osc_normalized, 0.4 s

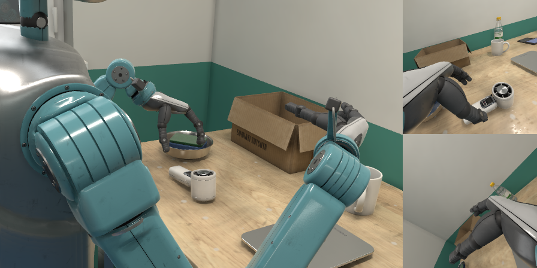R 546 -150 296, 17 98 12, 98 -16 -10, 96, tips 15 -12 123, 21 106 124, 4 106 125. L 498 215 107, 6 -50 -86, -100 1 -8, 80, tips 15 1 124, 21 -94 126, 4 -95 126. Camera -96 -730 542, 53 78 -34, 84 -54 7

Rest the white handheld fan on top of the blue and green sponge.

[0.000, 0.000, 0.000, 0.000, 0.000, 0.000, -1.00, 0.000, 0.000, 0.000, 0.000, 0.000, 0.000, 0.000, 0.000, 0.000, 0.015, -0.067, -0.173, 0.000, 0.000, 0.000, -0.68, 0.000, 0.000, 0.000, 0.000, 0.000, 0.000, 0.000, 0.000, 0.000]
